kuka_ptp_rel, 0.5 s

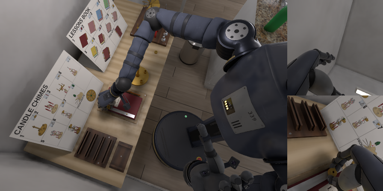R joints 65 50 -100 97 30 -43 69, 554 -221 54, 0 0 -100, 99 16 0, 14, tips 15 31 124, 23 60 125, 6 60 125, -10 40 59, -21 40 53. L joints 8 7 -24 140 14 25 51, 319 82 620, 16 -70 70, -3 -71 -70, 96, tips 15 12 123, 21 -106 124, 4 -106 125, -13 -107 122, -28 -104 102. Torso joints 792. Camera 462 65 898, -12 -35 -93, -98 20 6

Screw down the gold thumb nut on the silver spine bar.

R: PTP_REL {A1 -5.96, A2 -8.90, A3 8.70, A4 -1.05, A5 -4.55, A6 -32.89, A7 33.03}
R: GRIP(0.0)
R: SET_middle({middle_x 0.3, middle_y -1.2, middle_z 0.1})
R: SET_little({little_x -0.4, little_y 1.1, little_z -1.5})
L: PTP_REL {A1 0.11, A2 -0.07, A3 0.04, A4 0.04, A5 0.03, A6 -0.17, A7 0.00}
